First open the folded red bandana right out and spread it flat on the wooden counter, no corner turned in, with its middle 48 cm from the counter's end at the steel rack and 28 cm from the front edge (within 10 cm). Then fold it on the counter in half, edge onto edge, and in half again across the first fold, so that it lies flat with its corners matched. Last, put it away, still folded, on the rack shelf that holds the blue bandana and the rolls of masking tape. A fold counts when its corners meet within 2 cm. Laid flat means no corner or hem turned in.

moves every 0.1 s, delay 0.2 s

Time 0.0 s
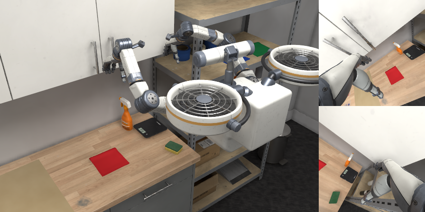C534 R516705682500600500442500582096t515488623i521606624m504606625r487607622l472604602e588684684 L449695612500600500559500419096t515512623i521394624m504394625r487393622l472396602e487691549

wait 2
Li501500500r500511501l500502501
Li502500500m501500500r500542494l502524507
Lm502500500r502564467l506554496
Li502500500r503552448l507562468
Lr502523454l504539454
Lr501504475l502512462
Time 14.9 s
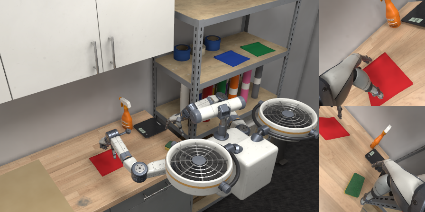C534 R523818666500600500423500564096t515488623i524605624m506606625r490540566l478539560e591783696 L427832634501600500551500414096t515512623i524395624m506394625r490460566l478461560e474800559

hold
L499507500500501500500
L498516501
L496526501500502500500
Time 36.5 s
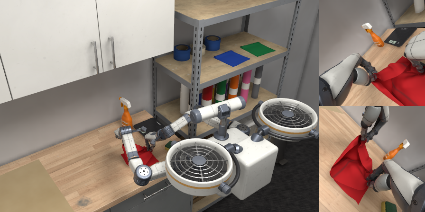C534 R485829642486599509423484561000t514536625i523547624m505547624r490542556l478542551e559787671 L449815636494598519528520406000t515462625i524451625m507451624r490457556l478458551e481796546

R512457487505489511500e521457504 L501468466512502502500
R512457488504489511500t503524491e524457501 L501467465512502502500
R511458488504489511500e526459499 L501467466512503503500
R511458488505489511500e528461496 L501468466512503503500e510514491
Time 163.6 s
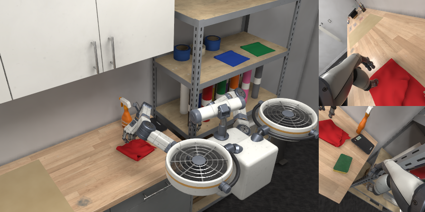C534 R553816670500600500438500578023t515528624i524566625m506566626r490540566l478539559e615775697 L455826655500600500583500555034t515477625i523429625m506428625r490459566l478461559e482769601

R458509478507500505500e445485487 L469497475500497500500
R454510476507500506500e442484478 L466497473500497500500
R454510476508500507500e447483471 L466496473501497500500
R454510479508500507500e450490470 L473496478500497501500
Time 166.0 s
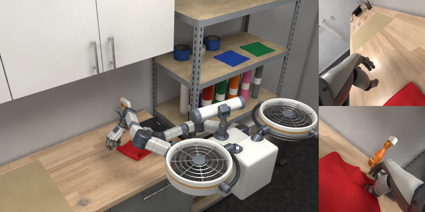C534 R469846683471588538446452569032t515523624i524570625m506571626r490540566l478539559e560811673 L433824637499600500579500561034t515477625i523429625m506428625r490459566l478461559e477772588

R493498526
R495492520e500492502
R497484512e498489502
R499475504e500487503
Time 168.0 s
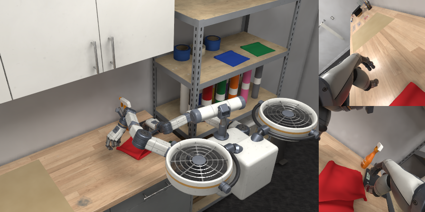C534 R481824670476591534448458574032t515523624i524570625m506571626r490540566l478539559e561793676 L434824637499600501579500561034t515477625i523429625m507428625r490459566l478461559e477772588

R538497486493498495500e519468512 L524506513500495500500t500507500
R542496484492499493500e520468510 L526508513500495500500
R542496485491499493500e519478510 L526509512500495499500
R542497488490498492500e523481512 L524513512500494499500
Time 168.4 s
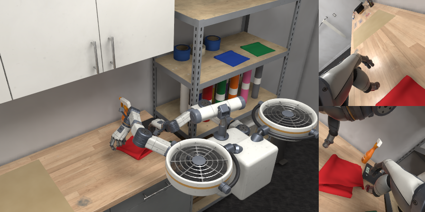C534 R495823665481595526444468576032t515523624i524571625m506571626r490540566l478539559e569781681 L442826642499600501575500566055t515488625i523418625m507418625r490459566l478461559e478772593

R542498492490497491500e528480513 L523517512500493500500
R542498496488497490500e532483514 L522523511500493500500
R540498500488497490500e533492517 L519527509500493500500
R533499502491497493500 L513530507500495500500
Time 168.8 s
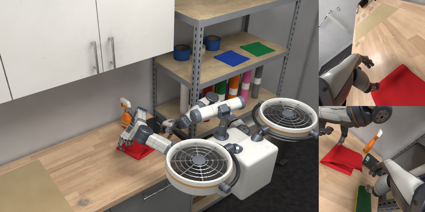C534 R514822660491599511438486577032t515523624i524570625m506571626r490540566l478539559e581773687 L453833647499600501569500573056t515489625i523418625m507417625r490459566l478461559e479774600

R526499503495498496500 L508532504500497499500
R516500503 L504525502
R508500502 L501515501
L500507500
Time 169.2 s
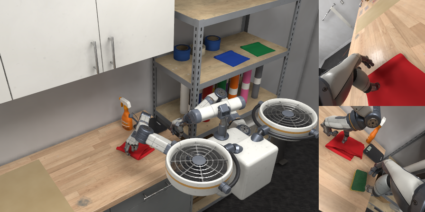C534 R528821660499600500435499576032t515523624i524571625m506571626r490540566l478539559e590773692 L458846650500600500564500577056t515489625i523418625m507417625r490459566l478461559e479779605

R501500500
hold
hold
Lt500501500i500498500m500499500
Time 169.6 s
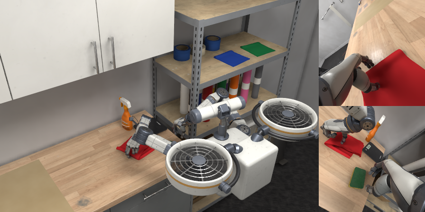C534 R529821661500600500435499576032t515523624i524571625m506571626r490540566l478539559e591774692 L458849650500600501564500577056t515489625i523418625m507417625r490459566l478461559e479780605

L500501500
L500502500
L500503500
L499503500
L500503500
L500503500
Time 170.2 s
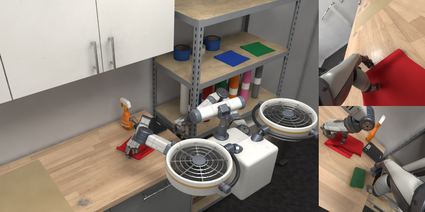C534 R529821661500600500435499576032t515523624i524571625m506571626r490540566l478539559e591774692 L458850650500600501564500577058t515490625i523416625m507417625r490459566l478461559e479780605

hold
L500503500
hold
Lt502501500
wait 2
Lt501495500i500505500m500505500
hold
Li500505500
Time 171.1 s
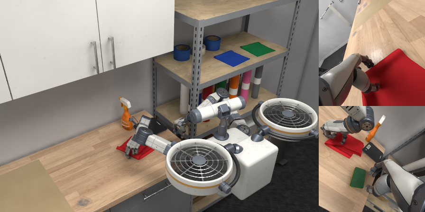C534 R529821660500600500435499576032t515523624i524571625m506571626r490540566l478539559e591774692 L458850650500600501564499577058t514490624i523416625m507417625r490459566l478461559e479781605

Lt501495500i500505500m500505500
Li500505500m500505500
Lt501500500i500505500m500505500
L500502499i500505500m500505500
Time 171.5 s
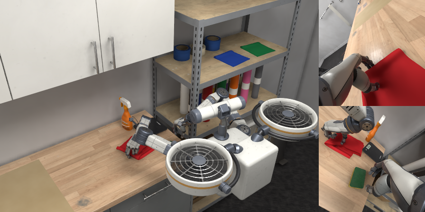C534 R529821661500600500435499576032t515523624i524571625m506571626r490540566l478539559e591774692 L458850650500600501564499577050t514488624i523423625m507423625r490459566l478461559e479781605

Li500505500m500505500
Li500505500m500505500
Li500505500m500505500
Li500505500m500505500
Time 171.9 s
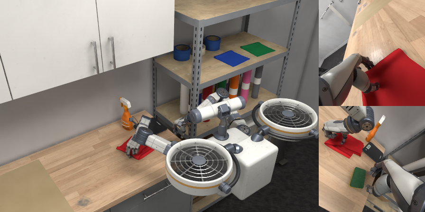C534 R529821660500600500435499576032t515523624i524571625m506571626r490540566l478539559e591774692 L458850650500600501564499577044t515488624i523429625m507429625r490459566l478461559e479781605

Li500505500m500505500
L500503500i500505500m500505500
Li500505500m500505500
L500502500i500505500m500505500
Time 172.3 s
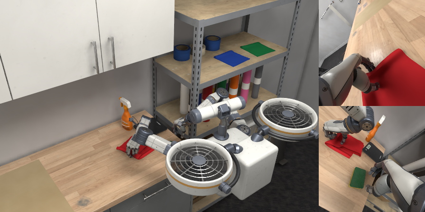C534 R529821661500600500435499576032t515523624i524571625m506571626r490540566l478539559e591774692 L458850650500600501564499577039t515488624i523435625m507435625r490459566l478461559e479781605

Li500506500m500505500
Li500506500m500505500
Li500506500m500506500
Li500507499m500506499
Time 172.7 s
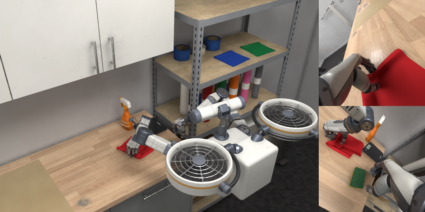C534 R529821660500600500435499576032t515523624i524571625m506571626r490540566l478539559e591774692 L458850650500600501564499577034t514489624i524440626m507440626r490459566l478461559e479781605

Li500508499m500506499
Li500507499m500506499
Li500506499m500505500
L500503500i500505499m500505500
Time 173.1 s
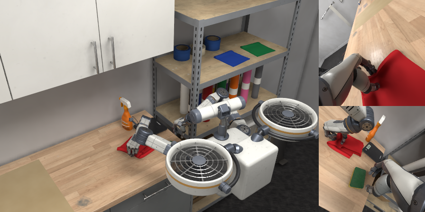C534 R529821661500600500435499576032t515523624i524571625m506571626r490540566l478539559e591774692 L458850650500600501564500577027t514489624i524447626m507446625r490459566l478461559e479781605

Lt501493500i499501500m499501500
Lt501484499i498504499m499504498r500500499l501500499
Lt502474496i497509496m499508495r500500497l501500497
L500502499t502470494i496512495m499512494
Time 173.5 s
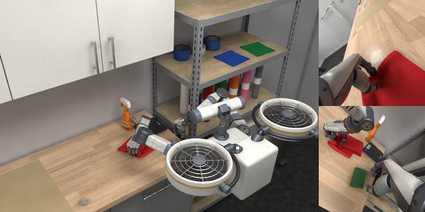C534 R529821660500600500435499576032t515523624i524571625m506571626r490540566l478539559e591774692 L458850650500600501564499577022t514488624i524451625m506450625r490459566l478461559e479781605

Lt502476494i497510495m499511495r500500497
Lt502482495r500500497l501500497
Lt502482495
L500503500t502480494i497506497r500500497
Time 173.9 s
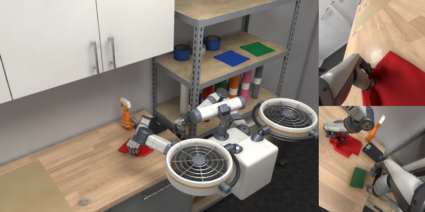C534 R529821661500600500435499576032t515523624i524571625m506571626r490540566l478539559e591774692 L458850650500600501564499577001t515473623i522457623m504456623r491460563l479461556e479781605

Lr499500497l500500498
Lt502480494
Lr500499497l500499498
Lr500499498
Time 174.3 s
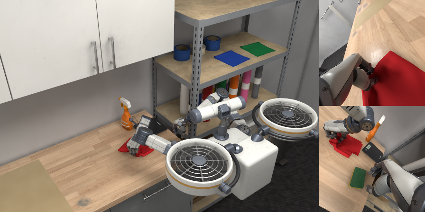C534 R529821660500600500435499576032t515523624i524571625m506571626r490540566l478539559e591774692 L458850650500600501564499577001t515472623i524457623m504456623r490460559l479461553e479781605

Ll500499499
Lr499499499l500499499
L500501499
L499497499r500499499l500499499
L498492497r500498499
L496487496t502480494l500499500
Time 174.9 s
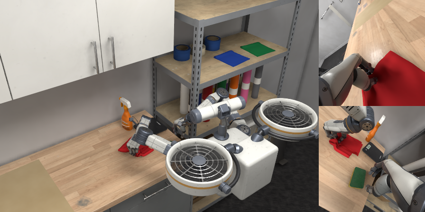C534 R529821661500600500435499576032t515523624i524571625m506571626r490540566l478539559e591774692 L458849650500600501564499577000t515472623i524457623m504456624r490458556l478459551e479780605

L496485494
L495485492
L495487492t502480494
L496490494
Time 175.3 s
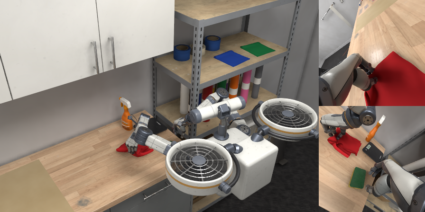C534 R529821661500600500435499576032t515523624i524571625m506571626r490540566l478539559e591774692 L456843647500600501564500577000t515472623i524457623m504456624r490457556l478458551e478778602

L497494496
hold
hold
hold
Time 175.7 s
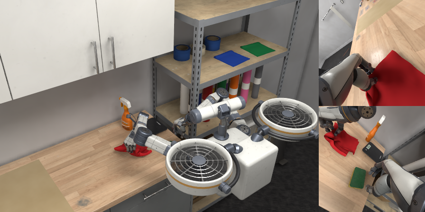C534 R529821661500600500435499576032t515523624i524571625m506571626r490540566l478539559e591774692 L455840646500600501564500577000t515472623i524457623m504456624r490457556l478458551e478777599

L498503498
L496507496
L494511493
L493512491
L494511492
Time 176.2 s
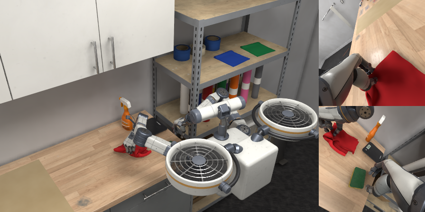C534 R529821661500600500435499576032t515523624i524571625m506571626r490540566l478539559e591774692 L453843644500600501564500577000t515472623i524457623m504456624r490457556l478458551e477778598

L496508494
L497504497
hold
hold
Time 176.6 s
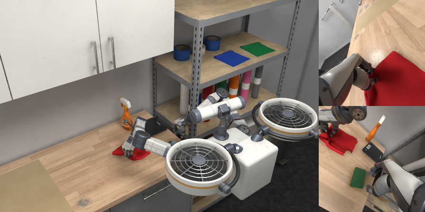C534 R529821661500600500435499576032t515523624i524571625m506571626r490540566l478539559e591774692 L451847641500600501564500577000t515472623i524457623m504456624r490457556l478458551e476780596

hold
Lt502482495i497504498m501506496r500500501
L499500499t501491498i499494501m502494500r500501502l500501501
L498500498t500501501i501480503m502482502r500501505l501501504
L498500497t500506501i501477501m502476502r500502505l501502505
L497500495t499509502i500480501m502482501
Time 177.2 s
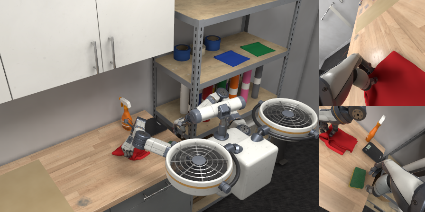C534 R529821661500600500435499576032t515523624i524571625m506571626r490540566l478539559e591774692 L451847641500600500564500577002t516469623i524453624m504453624r490457557l478459552e476780596

L495500494t500506501m501489500r500500502
L492500491t500502500r500500502l500500502
L489500487m500498500r500500502e498499490
L487500484r500500502l500500502e498498487
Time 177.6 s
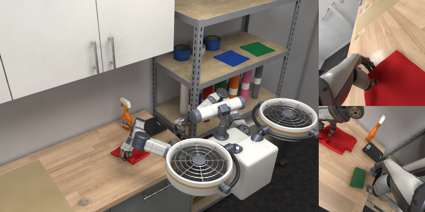C534 R529821661500600500435499576032t515523624i524571625m506571626r490540566l478539559e591774692 L449847639500600500564500577031t515477625i524430626m507431625r490459562l479460556e475780593

L486499483r500500502l500500502
L486496483
L486492483r500501501
L488482485r500501501l501501501
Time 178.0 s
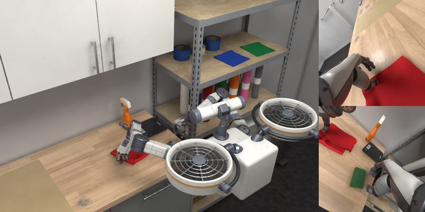C534 R529821661500600500435499576032t515523624i524571625m506571626r490540566l478539559e591773692 L444846632500600501564500577032t515476624i524430626m506430625r490459565l478460559e474780586

L490474488
L495475494499506501500
L500481499498511502500
L503483502498515503500
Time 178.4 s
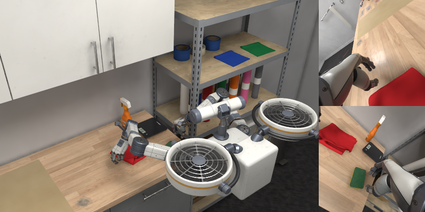C534 R529821661500600500435499576032t515523624i524571625m506571626r490540566l478539559e591773692 L439838626500600501565500576032t515476624i524430626m506430625r490460566l479461560e474778580

L505482502498517503500e504491488
L508483504498518503500
L511486506498518503500
L510492506499517504500
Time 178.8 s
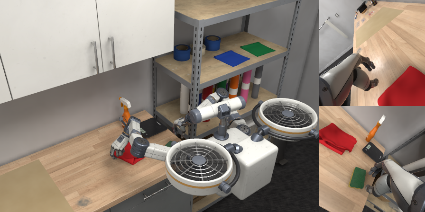C534 R529821661500600500435500576032t515523624i524571625m506571626r490540566l478539559e591774692 L440830626496600498580505559032t515476624i524430626m506430625r490460566l479461560e476775575

L508496505500517504500
L509498505500517505500
L509498506500516505500e498510488
L510498507500517504500e498511488
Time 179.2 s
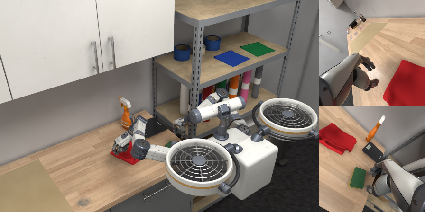C534 R529821661500600500435499576032t515523624i524571625m506571626r490540566l478539559e591774692 L444826629489599499593511536032t515476624i524430626m506430625r490460566l479461560e476775570

L511499506500517504500e500507488
L512499507500517505500e500508488
L512500508500517505500e499512489
L512500508501517504500e500511489
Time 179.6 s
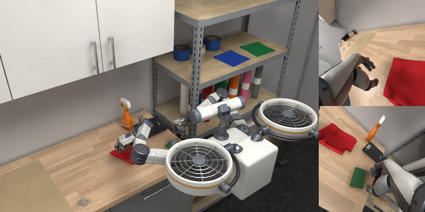C534 R529821661500600500435499576032t515523624i524571625m506571626r490540566l478539559e591774692 L449826632482598502598518511032t515476624i524430626m506430625r490460566l479461560e476779565

L513500508501517504500
L513499508500517504500
L512499508500517504500e500513488
L512500507501517504500
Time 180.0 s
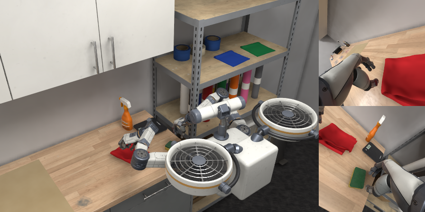C534 R529821661500600500435499576032t515523624i524571625m506571626r490540566l478539559e591774692 L454826636476597508596524486032t515476624i524430626m506430625r490460566l479461560e476783561

L512500507500517505500
L512499508500518505500
L512500507500517504500
L509500505501513503500
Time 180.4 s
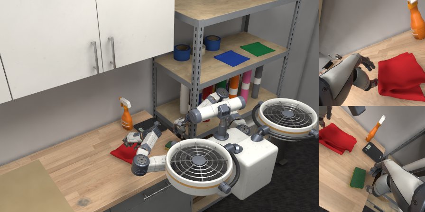C534 R529821661500600500435499576032t515523624i524571625m506571626r490540566l478539559e591774692 L459825639472595514587531462032t515476624i524430626m506430625r490460566l479461560e477788556

L507500504501510502500
L504500503500505501500
hold
L500500500500500500500
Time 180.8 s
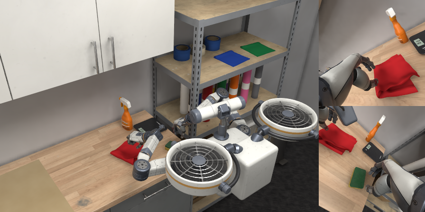C534 R529821661500600500435499576032t515523624i524571625m506571626r490540566l478539559e591774692 L463825642472594520578535447032t515476624i524430626m506430625r490460566l479461560e478791553

hold
L500501501
L502504507500501500500
L505507514500502500500
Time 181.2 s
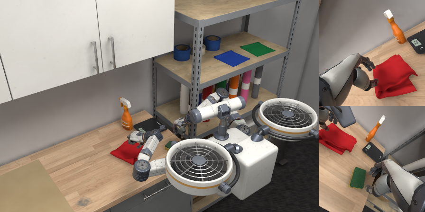C534 R529821661500600500435499576032t515523624i524571625m506571626r490540566l478539559e591774692 L463825642471594520577535447032t515476624i524430626m506430625r490460566l479461560e478791553

L509510523500503500500
L512513530500503500500
L513515533500504500500e494482539
L513516533500504500500
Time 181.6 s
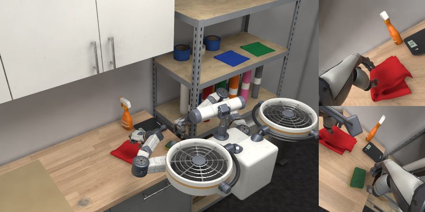C534 R529821660500600501435499576032t515523624i524571625m506571626r490540566l478539559e591773692 L465829650472594520575535444032t515476624i524430626m506430625r490460566l479461560e475786563

L512518531500504500500
L511521527500503500500
L508525518501502500500
L504526508
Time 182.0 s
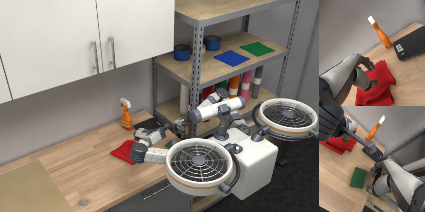C534 R529821661500600501435499576032t515523624i524571625m506571626r490540566l478539559e591773692 L471836664473594521572534440032t515476624i524430626m506430625r490460566l479461560e473782580

L502522503
L501514502
L500507501
L500502499
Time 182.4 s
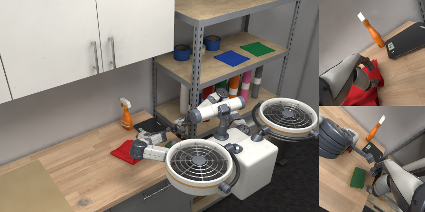C534 R529821661500600500435499576032t515523624i524571625m506571626r490540566l478539559e591773692 L473846668473594523571535439032t515476624i524430626m506430625r490460566l479461560e472786585

Le501497501
hold
hold
hold
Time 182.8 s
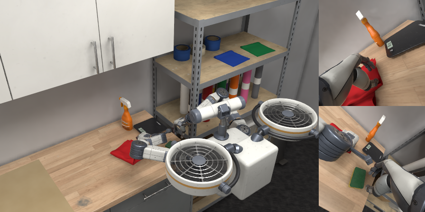C534 R529821661500600500435499576032t515523624i524571625m506571626r490540566l478539559e591773692 L473847668473594523571535439032t515476624i524430626m506430625r490460566l479461560e473786585

L500501500
hold
L500502500
L500502500
L500502500
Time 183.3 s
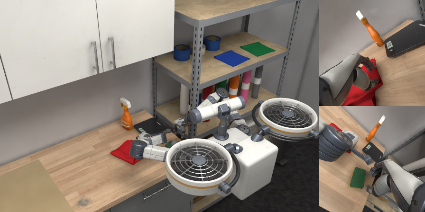C534 R529821661500600500435499576032t515523624i524571625m506571626r490540566l478539559e591773692 L473847668473594523571535439032t515476624i524430626m506430625r490460566l479461560e472786585

L500502500
hold
L500502500
L501502499
L503502497t500501501
L504502496
